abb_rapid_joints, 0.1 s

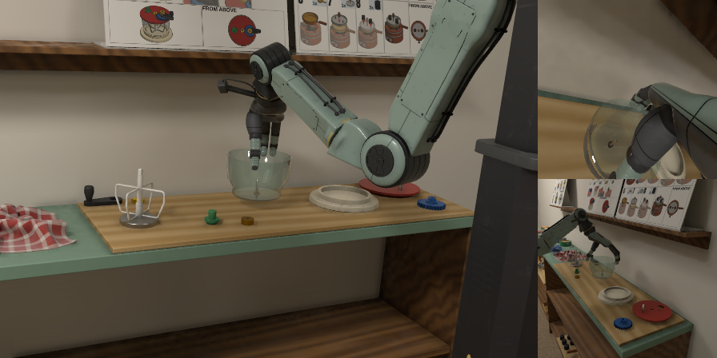R joints -22 15 105 -27 -92 42, 622 131 944, 0 0 -100, 89 -46 0, 115, tips 19 -29 140, 29 135 143, 6 134 146, -16 130 144. Torso joints 711. Camera -775 794 1303, 86 -43 -25, -43 -90 7
MoveAbsJ [-21.9,14.5,104.6,-27.0,-92.4,41.7], vmax, fine, tool0;
g_MoveTo 115.2;
Set_thumb [19.3,-29.0,139.7];
Set_index [28.6,134.9,143.3];
Set_middle [5.8,134.4,145.8];
Set_ring [-16.1,130.3,143.5];
Set_torso [710.5];

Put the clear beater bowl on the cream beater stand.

MoveAbsJ [-14.6,11.1,110.5,-23.3,-91.5,33.6], vmax, fine, tool0;
Set_thumb [13.8,-0.2,147.8];
Set_index [26.7,108.0,150.0];
Set_middle [6.7,113.5,148.7];
Set_ring [-16.3,122.4,145.6];
